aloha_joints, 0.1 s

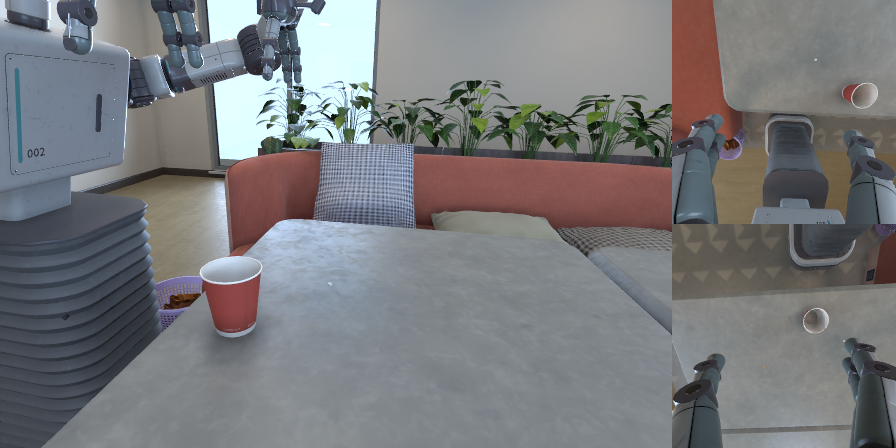R joints 130 55 -86 85 -77 115 123, 552 -307 1133, 0 0 -100, 0 100 0, 126, tips 0 -75 146, 12 74 147, -12 74 147. L joints 119 26 -73 78 -81 115 -34, 559 81 1128, 0 0 -100, 0 -100 0, 126, tips 0 75 145, 12 -74 147, -12 -74 147. Torso joints 155. Camera 805 -655 1093, -17 93 -33, 98 18 2
[2.085, 0.450, -1.282, 1.360, -1.405, 2.009, -0.588, 1.00, 0.000, 0.075, 0.145, 0.012, -0.074, 0.147, -0.012, -0.074, 0.147, 2.261, 0.968, -1.509, 1.492, -1.338, 2.010, 2.155, 1.00, 0.000, -0.075, 0.146, 0.012, 0.074, 0.147, -0.012, 0.074, 0.147, 0.155]

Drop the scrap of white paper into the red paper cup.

[2.083, 0.444, -1.294, 1.352, -1.406, 1.997, -0.605, 1.00, 0.000, 0.072, 0.145, 0.012, -0.071, 0.147, -0.012, -0.071, 0.147, 2.261, 0.968, -1.509, 1.492, -1.338, 2.009, 2.154, 1.00, 0.000, -0.075, 0.146, 0.012, 0.074, 0.147, -0.012, 0.074, 0.147, 0.155]
